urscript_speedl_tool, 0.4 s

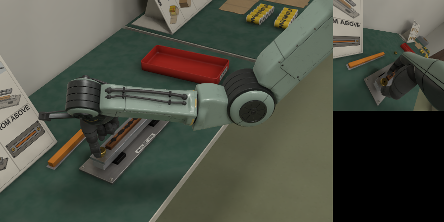R -199 794 909, 0 100 0, 6 0 100, 26, tips 19 25 148, 20 88 150, 8 52 89, -13 49 79. Camera 1737, -2 61 79, 100 4 0

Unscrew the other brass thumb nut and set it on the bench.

speedl(in_tool([0.001, 0.001, 0.024, 0.00, 0.02, -0.08]), a=5)
rq_move(203)
set_thumb([0.000, 0.007, -0.001])
set_index([0.000, -0.008, -0.001])
set_middle([0.000, 0.000, 0.000])
set_ring([0.000, 0.000, 0.000])
